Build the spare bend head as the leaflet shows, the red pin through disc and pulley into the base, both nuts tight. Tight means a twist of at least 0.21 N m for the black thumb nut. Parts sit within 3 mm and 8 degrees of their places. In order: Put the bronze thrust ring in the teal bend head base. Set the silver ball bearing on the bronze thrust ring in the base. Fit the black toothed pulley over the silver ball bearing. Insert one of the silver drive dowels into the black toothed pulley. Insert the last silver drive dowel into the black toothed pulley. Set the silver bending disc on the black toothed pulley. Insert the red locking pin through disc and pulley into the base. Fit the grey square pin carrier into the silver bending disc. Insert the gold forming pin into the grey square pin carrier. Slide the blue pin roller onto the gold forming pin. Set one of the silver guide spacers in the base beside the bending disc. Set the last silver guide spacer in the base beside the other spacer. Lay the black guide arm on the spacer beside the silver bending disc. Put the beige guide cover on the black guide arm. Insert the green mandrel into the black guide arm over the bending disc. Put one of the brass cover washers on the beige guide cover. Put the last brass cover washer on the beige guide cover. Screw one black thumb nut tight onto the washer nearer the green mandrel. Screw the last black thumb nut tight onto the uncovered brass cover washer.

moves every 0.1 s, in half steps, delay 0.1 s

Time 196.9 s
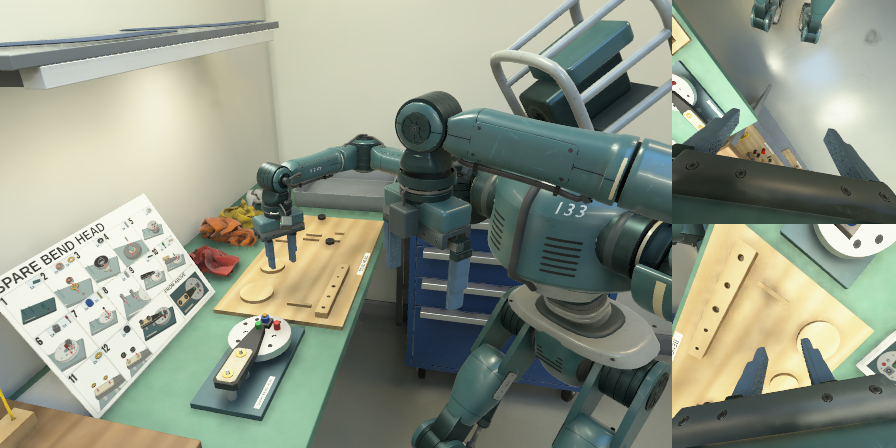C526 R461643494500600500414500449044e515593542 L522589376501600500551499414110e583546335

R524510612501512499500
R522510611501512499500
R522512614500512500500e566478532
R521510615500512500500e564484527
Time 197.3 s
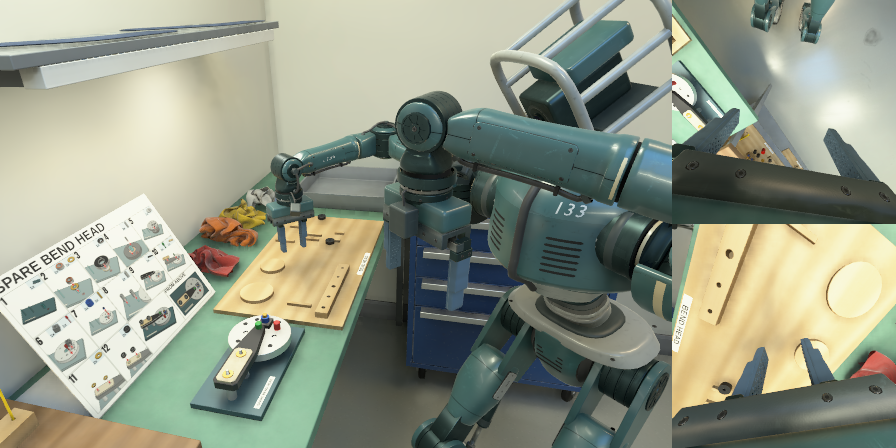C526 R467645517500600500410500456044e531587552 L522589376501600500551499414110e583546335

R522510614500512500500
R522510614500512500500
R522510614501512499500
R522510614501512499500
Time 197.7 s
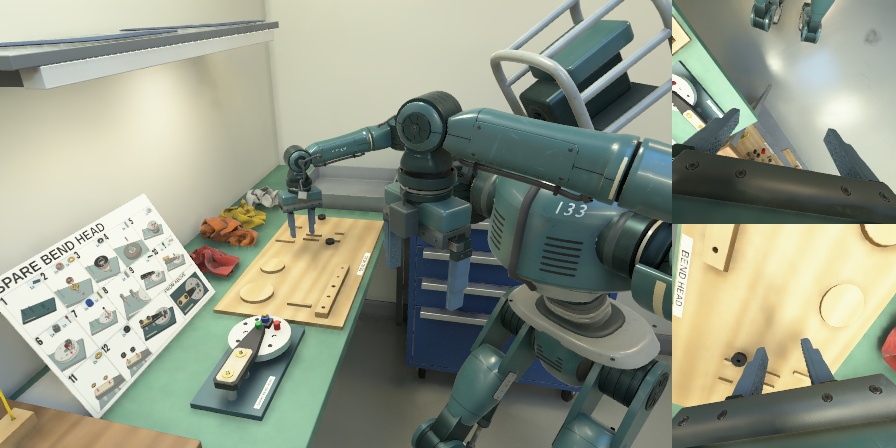C526 R472647541500600499407500464044e543583557 L522589376501600500551499414110e583546335

R522510614501512501500
R522510614501512501500e525502506
R522510614500512500500
R521510612500512500500
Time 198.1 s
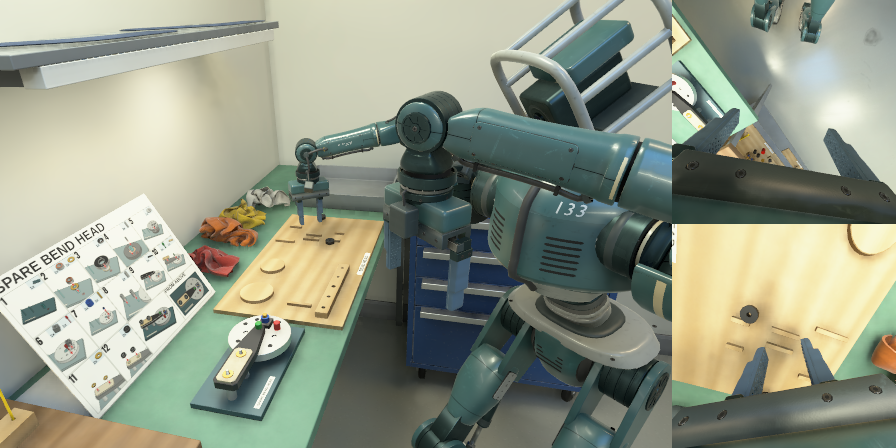C526 R477649565500600500404500472044e550582558 L522589376501600500551499414110e583546335

R522510614503512500500
R522510614503512500500
R521512610500512500500
R515526585500510500500
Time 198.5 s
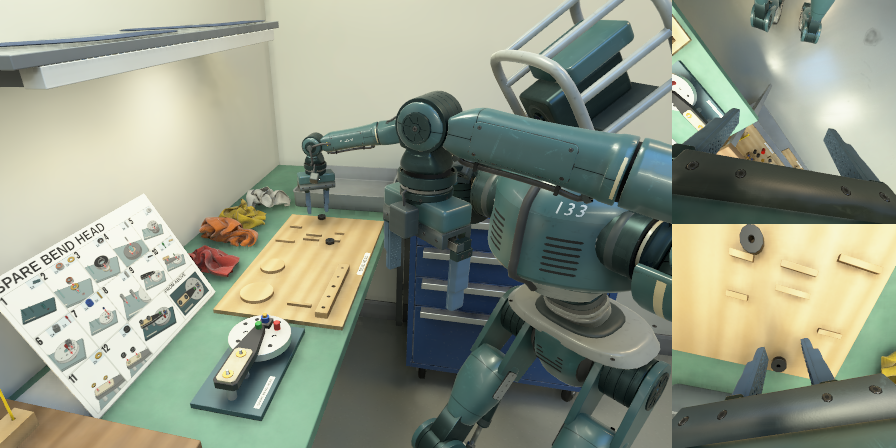C526 R482651588500600500402500481044e550583558 L522589376501600500551499414110e583546335

R510536557
R503526527
R501510510
hold
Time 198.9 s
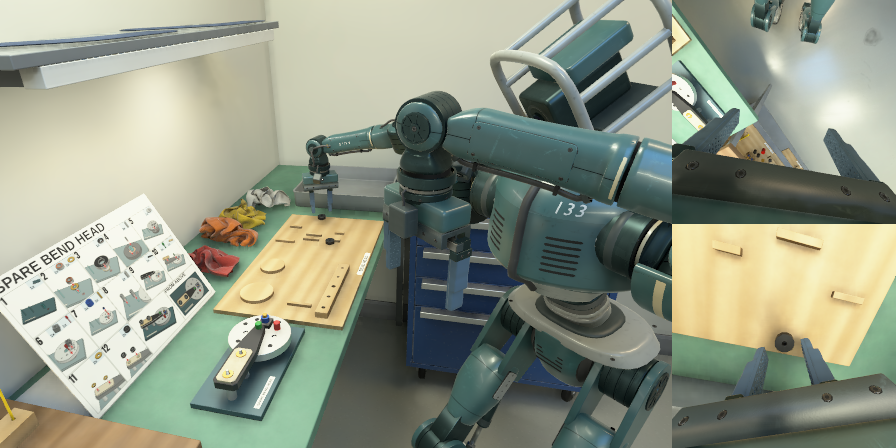C526 R484657599500600499401500484044e545586557 L522589376501600500551499414110e583546335

hold
hold
R500514497
R500528497
R500532497
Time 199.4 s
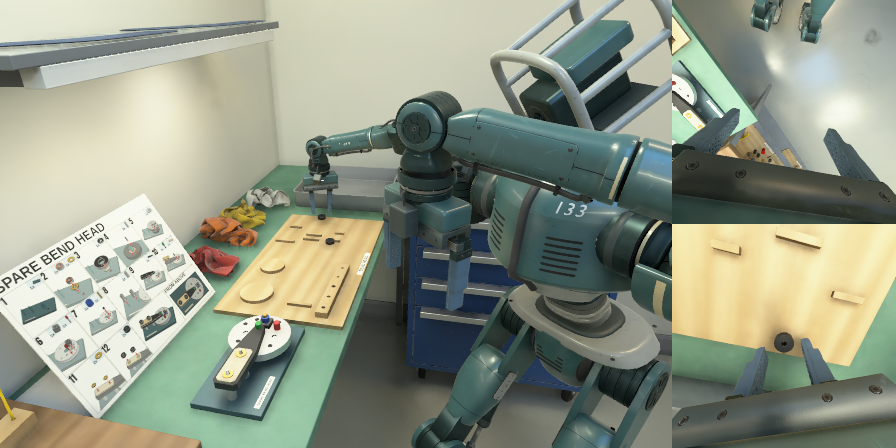C526 R484658598500600500401500484044e544586557 L522589376501600500551499414110e583546335

R500526500500502500500e494512500
R500516500e497512500
hold
hold
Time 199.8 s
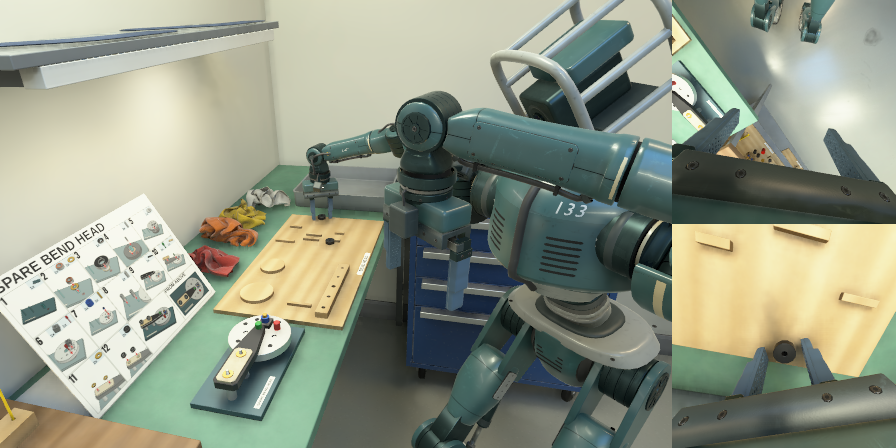C526 R484663598500600500401500485044e543588557 L522589376501600500551499414110e583546335

R501500499500500500460
R500500500500500500460
R500500500500500500460
hold
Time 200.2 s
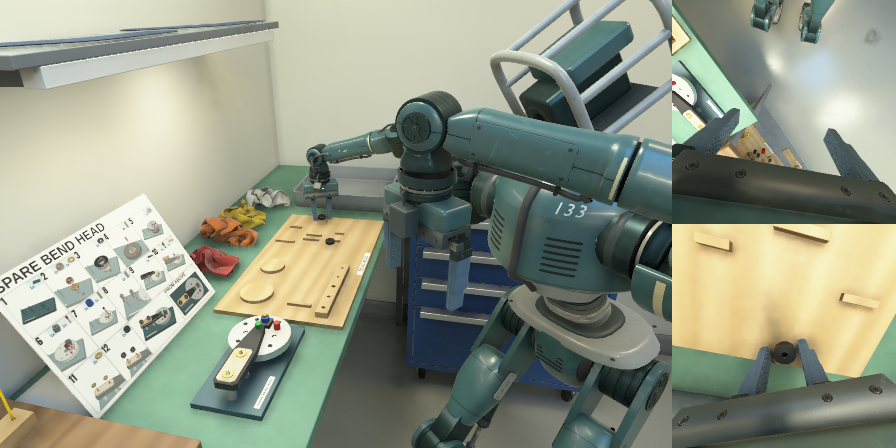C526 R484663598500600500401500485031e543588557 L522589376501600500551499414110e583546335

hold
hold
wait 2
R498474486500498500500
R492452466500496500500
